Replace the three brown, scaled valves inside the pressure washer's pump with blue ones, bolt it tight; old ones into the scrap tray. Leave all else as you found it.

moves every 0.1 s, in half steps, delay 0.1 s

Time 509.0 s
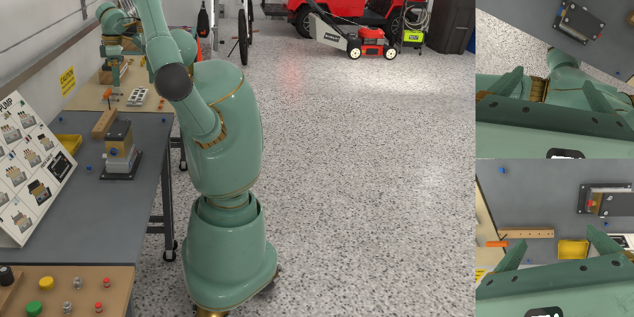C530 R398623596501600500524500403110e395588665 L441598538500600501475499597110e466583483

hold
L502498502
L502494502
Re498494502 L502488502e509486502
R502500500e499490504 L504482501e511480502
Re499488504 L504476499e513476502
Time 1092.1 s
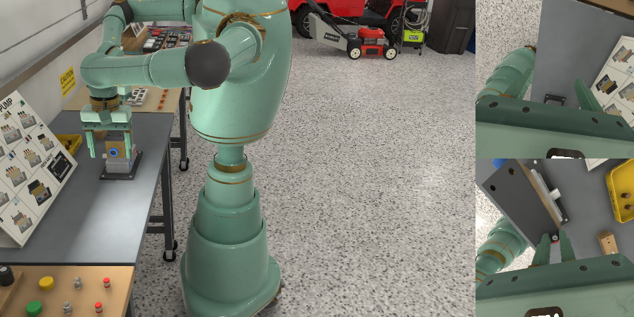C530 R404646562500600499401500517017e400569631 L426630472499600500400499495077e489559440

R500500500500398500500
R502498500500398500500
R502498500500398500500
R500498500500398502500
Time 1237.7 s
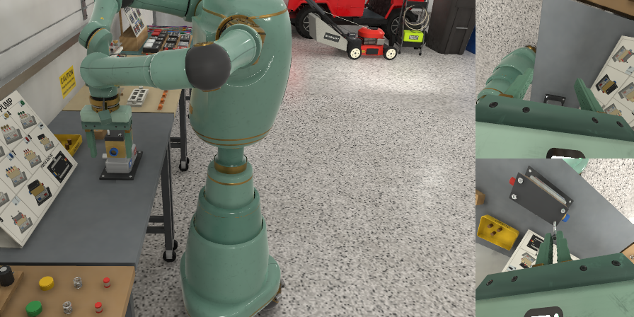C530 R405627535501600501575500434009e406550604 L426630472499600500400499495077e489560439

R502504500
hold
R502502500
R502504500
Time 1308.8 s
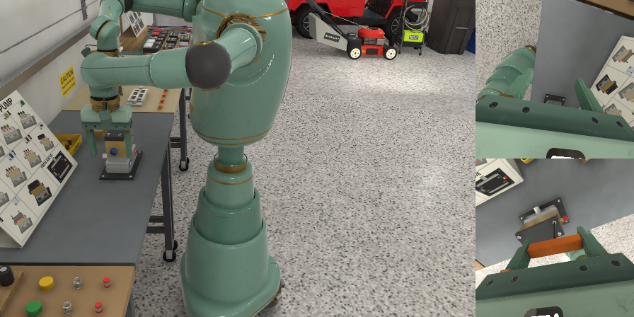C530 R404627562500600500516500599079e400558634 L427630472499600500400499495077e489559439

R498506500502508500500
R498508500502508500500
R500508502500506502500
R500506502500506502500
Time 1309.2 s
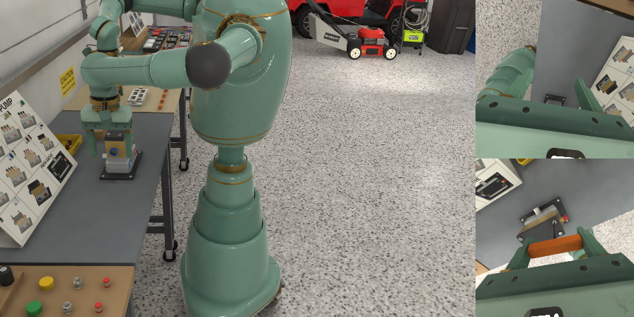C530 R404627562500600500521500598079e400559633 L427630472499600500400499495077e489559439

R498506502500508500500
R498508502500508500500
R498508502500508500500
R498508502500508500500
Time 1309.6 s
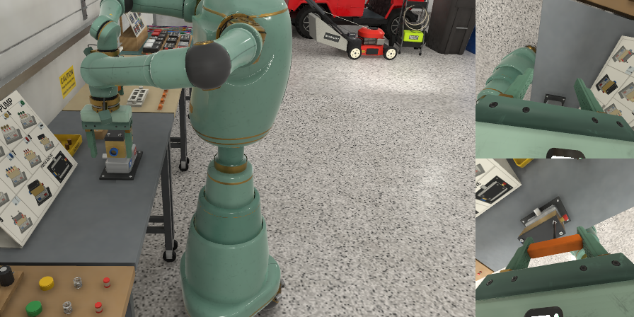C530 R404627562500600500526500597079e400559634 L427630472499600500400499495077e489559439

R498506502500508500500
R500506502500508502500
R500508500502508502500
R498508500502508500500
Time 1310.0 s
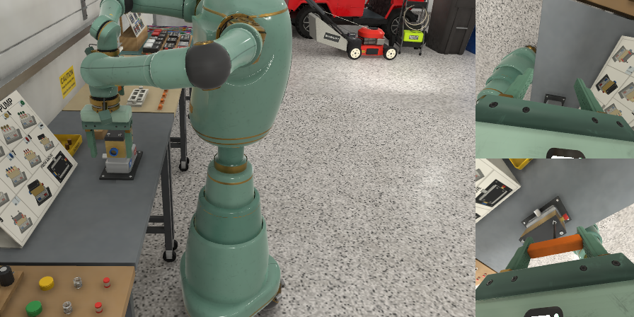C530 R404627562500600500531500595079e400559634 L427630472499600500400499495077e489559439

R498506502500506500500
hold
R498508502500504500500
hold
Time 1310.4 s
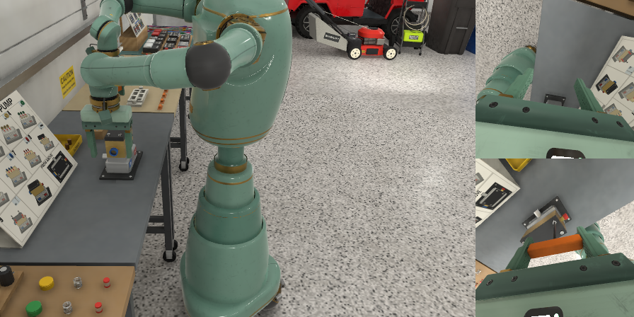C530 R404627562500600500534500594079e399559634 L427630472499600500400499495077e489559439

R498506502500504500500
hold
R498508502500504500500
hold
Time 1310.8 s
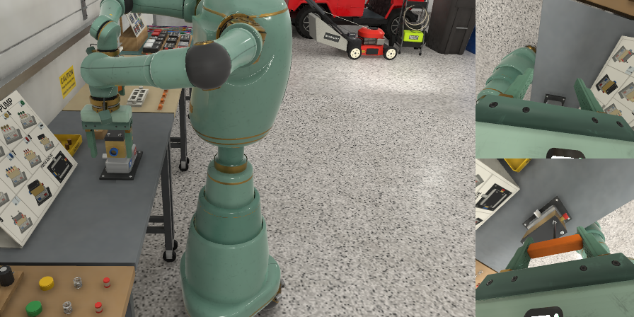C530 R404627562500600500536500593079e399560634 L427630472499600500400499495077e489559439

R500508502500504502500
R500506502
R498506500502504500500
hold
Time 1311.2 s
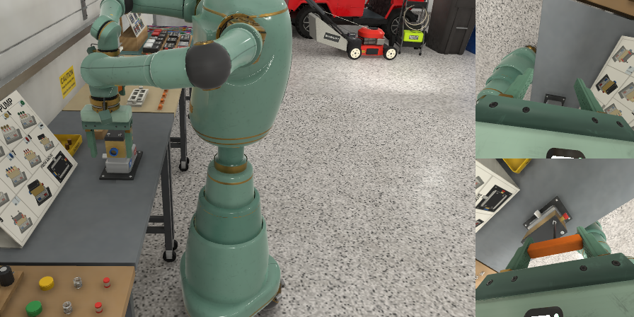C530 R404627562499600500538500593079e399560634 L427630472499600500400499495077e489559439

R498508502500506500500
R498508502500508500500
R498506502500508500500
R498506502500508500500
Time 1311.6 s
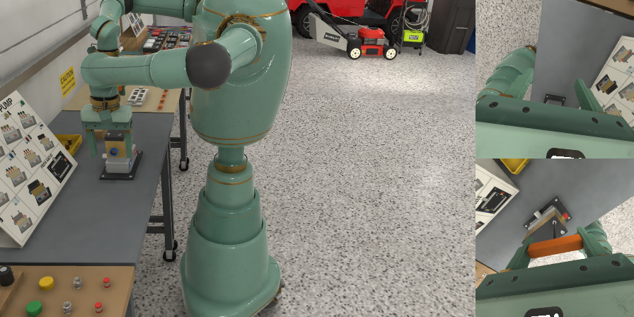C530 R404627562500600500541500591079e399560634 L427630472499600500400499495077e489559439

R498508502
R498508502500506500500
hold
hold
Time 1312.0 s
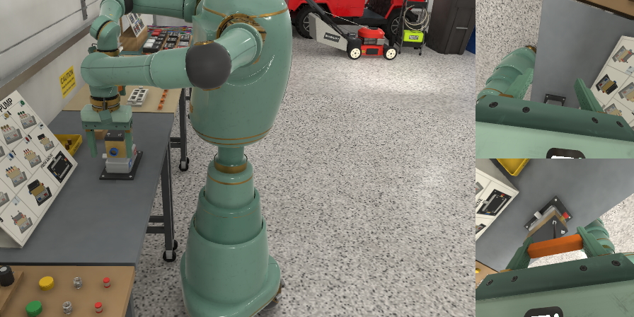C530 R404627562500600500544500590079e399560634 L427630472499600500400499495077e489559439

R500506502500504502500
hold
R498508500502506500500
R498508500502508500500
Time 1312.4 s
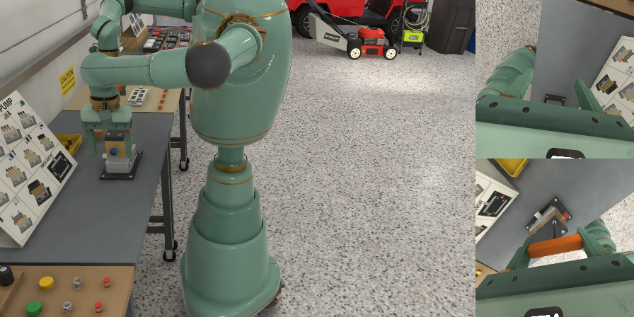C530 R404627562500600500545500589079e399560634 L427630472499600500400499495077e489559439

R498508502500506500500
hold
hold
hold
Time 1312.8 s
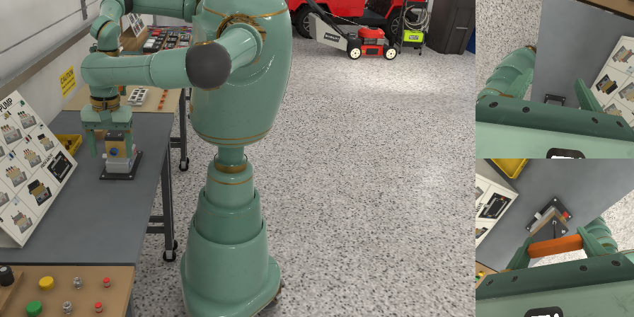C530 R404627562500600500548500588079e399560634 L427630472499600500400499495077e489559439

R498508502500504500500
R498506502500508500500
R498508502500510500500
R498508502500510500500
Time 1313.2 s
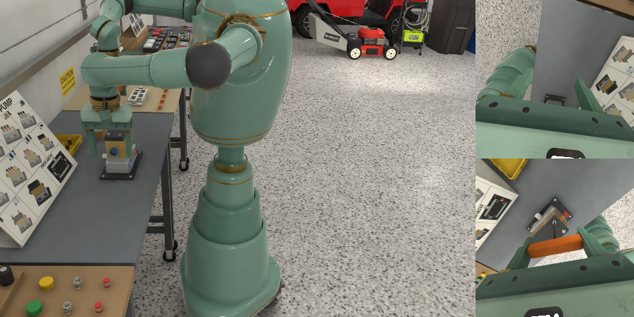C530 R404627562500600500550500586079e399561634 L427630472499600500400499495077e489559439

R498506502500508500500
R498508502500508500500
R498508500502510500500
R498508500502510500500
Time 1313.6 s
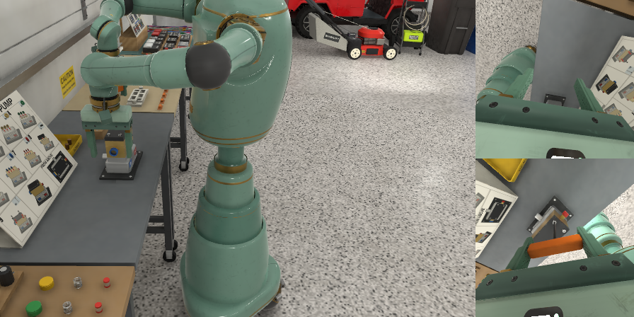C530 R404627562500600500554500584079e399561634 L427630472499600500400499495077e489559439

hold
R498506502500506500500
R498508502
hold
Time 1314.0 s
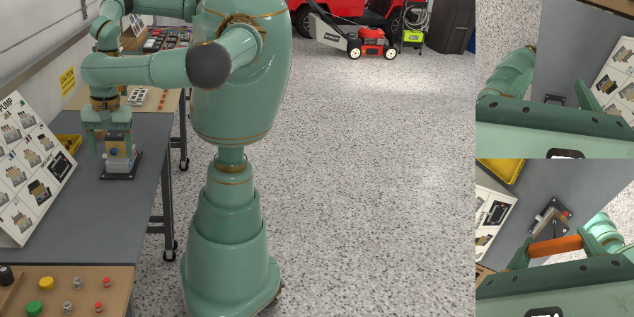C530 R404627562500600501558500582079e399561634 L427630472499600500400499495077e489559439

R498508502500504500500
R498506502500506500500
R498508502500506500500
R498508502500508500500
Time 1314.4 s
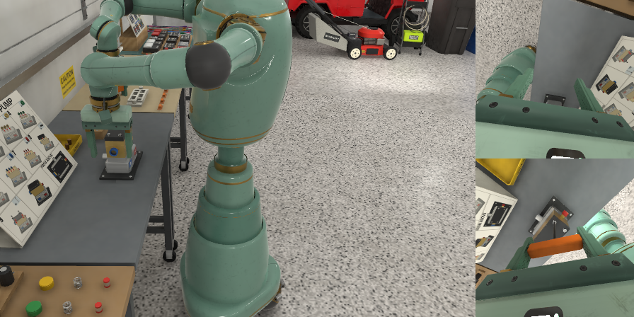C530 R404627562500600500559500581079e399561634 L427630472499600500400499495077e489559439

R498508502500508500500
R498506502500506500500
hold
R498508502500504500500
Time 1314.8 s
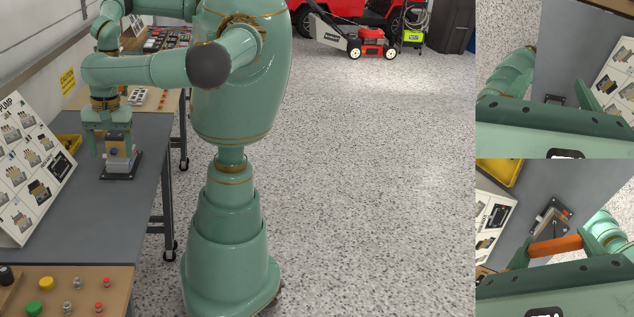C530 R404627562500600500561500579079e399561634 L427630472499600500400499495077e489559439

R498508502500506500500
hold
R498506502500506500500
R498508502500508500500
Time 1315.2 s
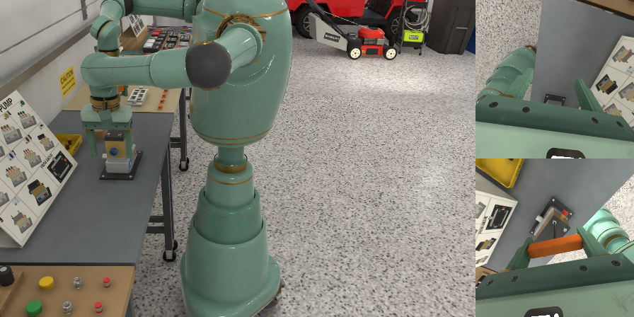C530 R404627562500600500563500578079e399562634 L427630472499600500400499495077e489559439

R498508502500508500500
hold
R498506502500506500500
hold
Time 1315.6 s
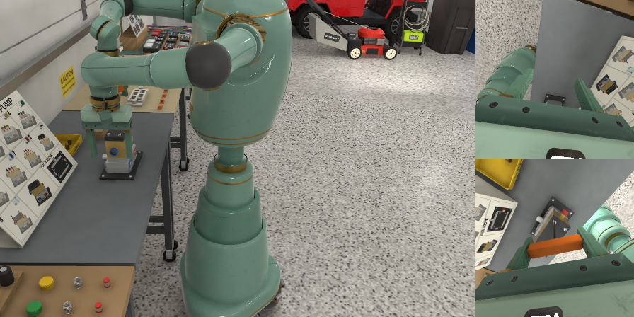C530 R404627562500600500565500576079e399562634 L427630472499600500400499495077e489559439

hold
R498508502500506500500
hold
hold
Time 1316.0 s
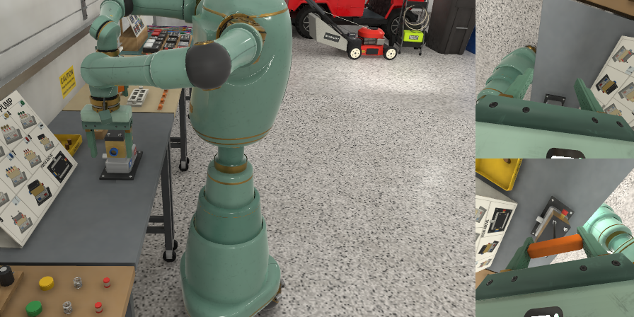C530 R404627562500600501567499574079e399562634 L427630472499600500400499495077e489559439

R500506502500504502500
R500506502500506502500
R498508502500506500500
hold
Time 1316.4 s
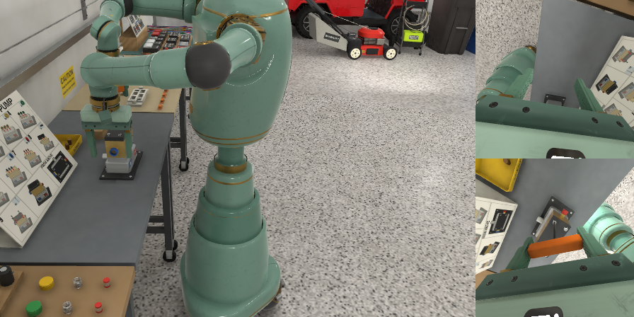C530 R404627562500600501568500573079e399562634 L427630472499600500400499495077e489559439

R498506502500506500500
R498506502500510500500
R498508502500510500500
R498508502500510500500
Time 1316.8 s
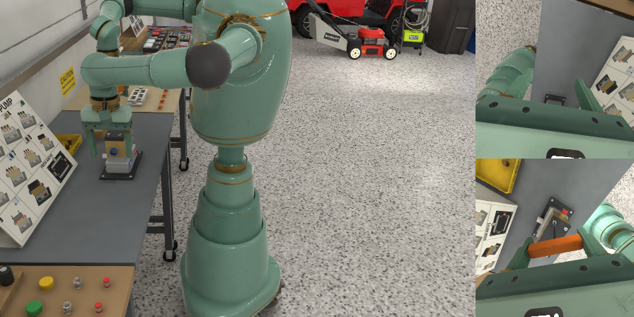C530 R404627562500600501571499571079e399562634 L427630472499600500400499495077e489559439

hold
R500500500500498500500
hold
hold
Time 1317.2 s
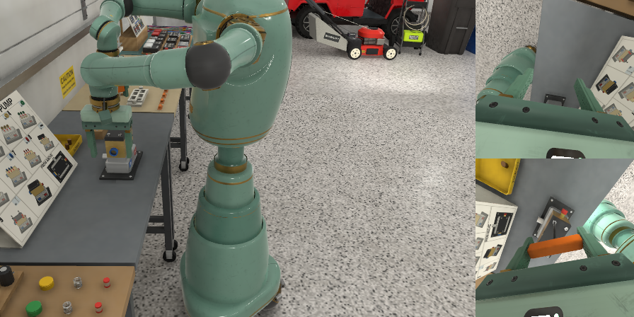C530 R404627562500600501572499570079e399562634 L427630472499600500400499495077e489559439

hold
hold
R500494500
R500488500
R500482500
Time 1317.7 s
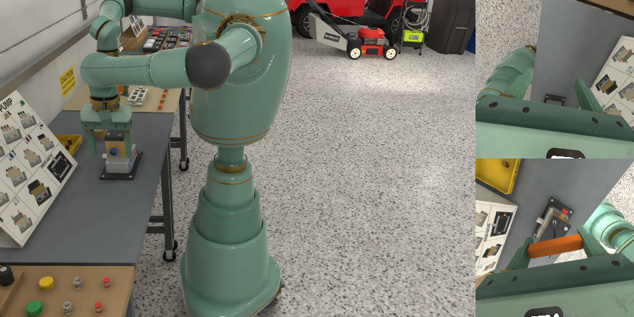C530 R404627562500600501571499570079e399562633 L426630472499600500400499495077e489559439

R502476500
R503476495500496500500
R504474491500490500500
R509474482498482500500
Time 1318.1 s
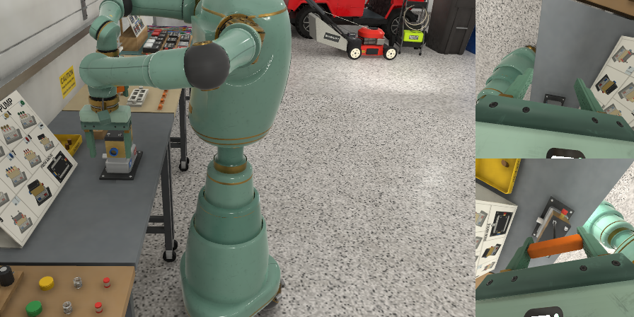C530 R404627562500600502570499571079e399562633 L426630472499600500400499495077e489559439

R513474473496472501500
R515474463496466499500
R516476456494466499500
R517478452492466501500
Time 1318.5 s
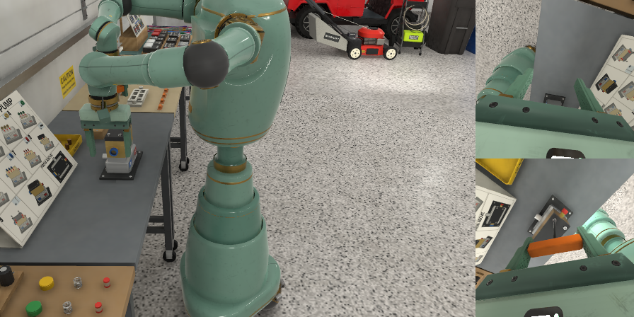C530 R405627560501600504557496582080e400560628 L426630473499600500400499495077e489559440

R517480450491464504500
R515480450488464502490
R517482450490466502490
R515484450490466502490
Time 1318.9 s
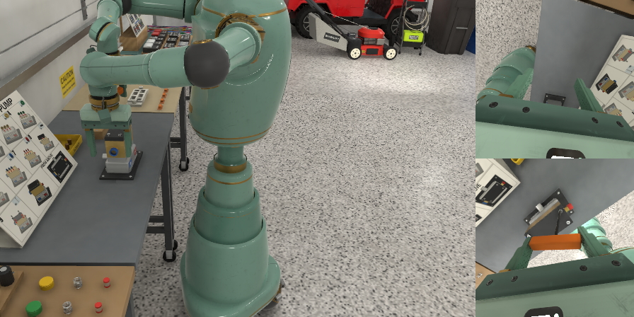C530 R407626553501600505536495593081e400558621 L426630473499600500400499495077e489559440

R513486453490464500500
R517488460494464499490
R515496471498466500460
R514502475498466500460
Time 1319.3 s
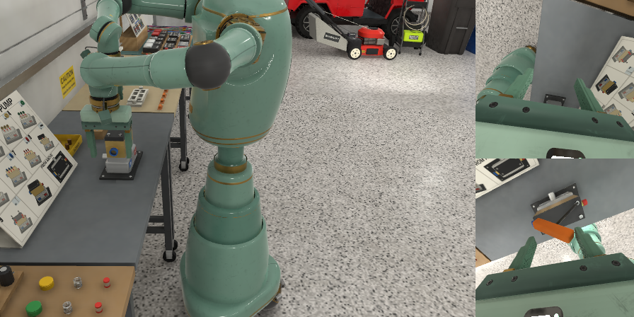C530 R410624544499600501511499599070e402557615 L427630472499600500400499495077e489559439

R498500509500508500460 B500500500
hold
R498498509500510500500
hold
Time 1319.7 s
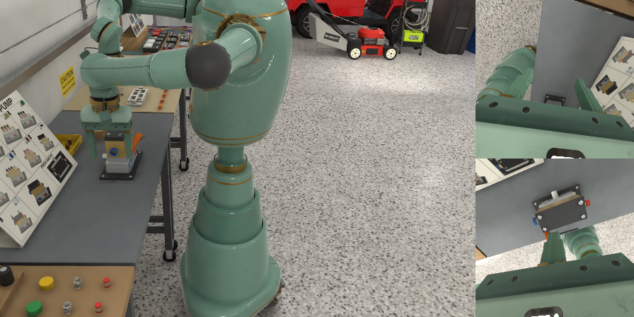C530 R410624543499600501508499600000e402557614 L427630472499600500400499495077e489559439

hold
hold
hold
hold
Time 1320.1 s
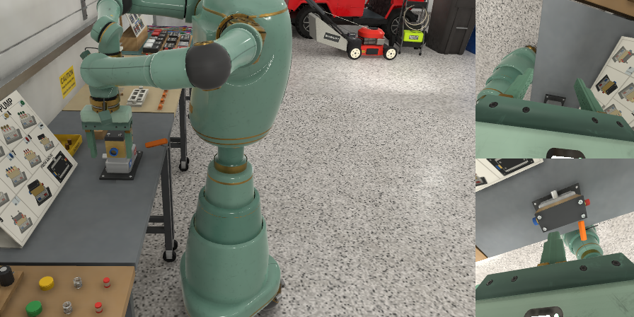C530 R410624543499600501509499600000e402557614 L427630472499600500400499495077e489559439

hold
hold
hold
hold
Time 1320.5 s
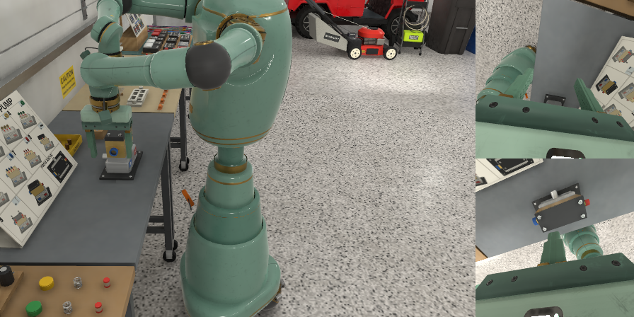C530 R410624543499600501509499600000e402557614 L427630472499600500400499495077e489559439

hold
hold
hold
hold
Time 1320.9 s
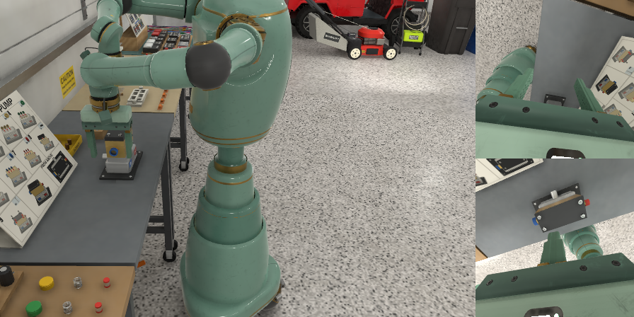C530 R410624543499600501509499600000e402557614 L427630472499600500400499495077e489559439

hold
hold
hold
hold
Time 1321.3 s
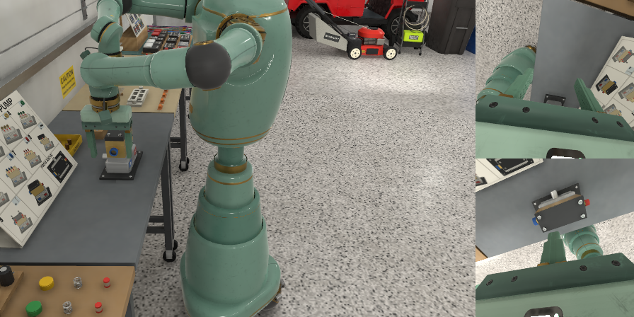C530 R410624543499600501509499600000e402557614 L427630472499600500400499495077e489559439

hold
hold
hold
hold
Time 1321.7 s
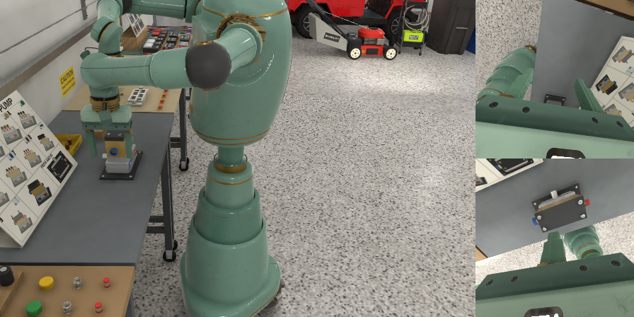C530 R410624543499600501509499600000e402557614 L427630472499600500400499495077e489559439

hold
hold
R501496506500496500540
R502492510500490500540
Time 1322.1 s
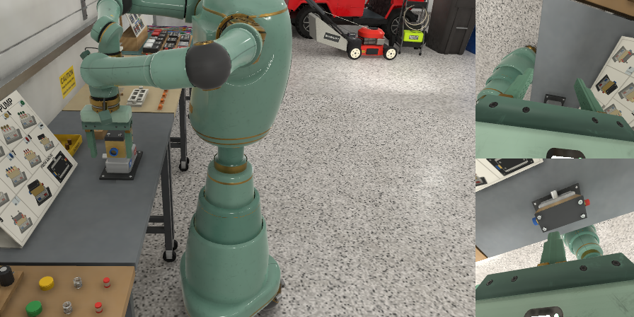C530 R410624543499600501508499600000e402557614 L427630472499600500400499495077e489559439

R501488516500480500540
R502484522500474500540
R505480526500470500540
R505480526500468500540
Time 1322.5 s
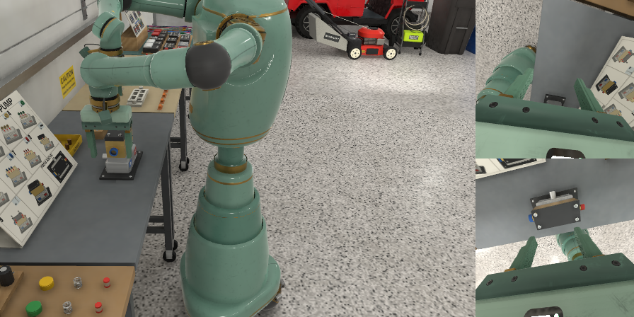C530 R411621547499600501492499600080e401555617 L427630472499600500400499495077e489559439

R505480526500468498500
R503480526500468498500
R501478526500468500500
R503480526500468500500
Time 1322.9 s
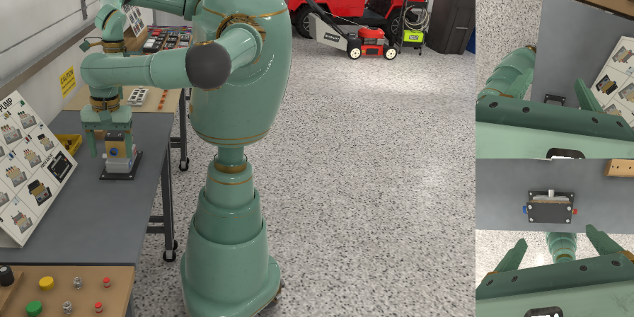C530 R411616553499600500468500595109e401551623 L427630472499600500400499495077e489559439

R503482526500468500500
R503482526500468500500
R501482528500468500500
R503480528502468500500
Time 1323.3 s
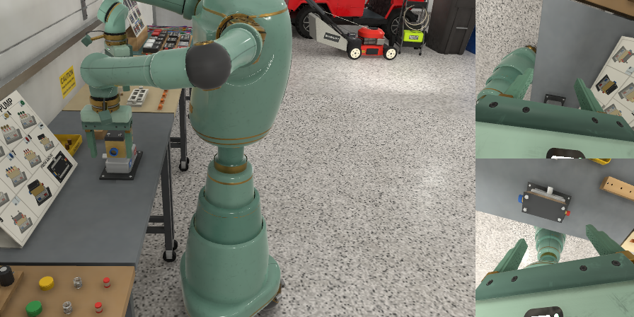C530 R412612559499600499445500584109e401547629 L427630472499600500400499495077e489559439

R503480526502468500500
R505480526500468500500
R503480526500468498500
R501480526500468500500
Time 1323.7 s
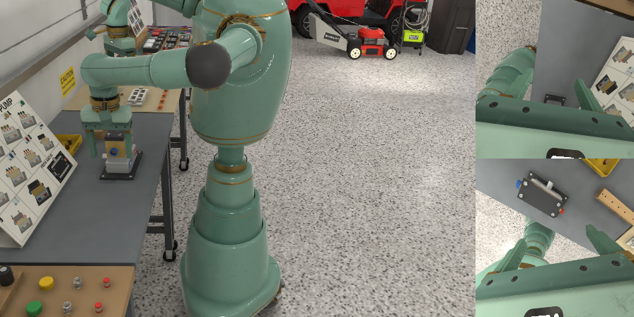C530 R412608564499600499426500567109e402543635 L427630472499600500400499495077e489559439

R503482526500468500500
R503482526500470500500
R503480526500470500500
R501478528502468500500
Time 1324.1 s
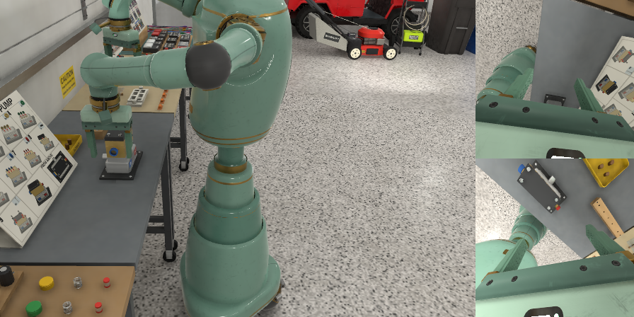C530 R413604570499600499412500548109e404540641 L427630472499600500400499495077e489559439

R502480530502468500500
R503482528500468498500
R503480526500470498500
R504482524500472500500
